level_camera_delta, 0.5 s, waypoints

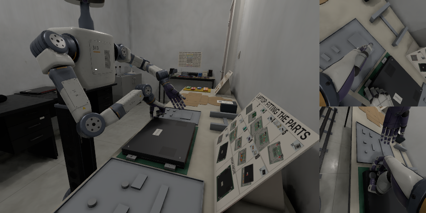R -9 360 898, 2 100 2, 76 -3 65, 14, tips 13 27 107, 24 67 108, 6 45 70, -9 41 62, -21 41 56. L 105 270 966, 1 50 -86, -70 -61 -37, 30, tips 56 -104 74, 27 -143 97, 4 -154 102, -18 -145 97, -40 -123 85. Base. Camera 380, 1 30 95, 100 -3 0

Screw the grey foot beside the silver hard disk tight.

R500500500500500500486t497512499i502487498m500500500r500500500l500500500 L500500500500500500499t501500500i500500500m500501501r500500500l500500500 B500500500
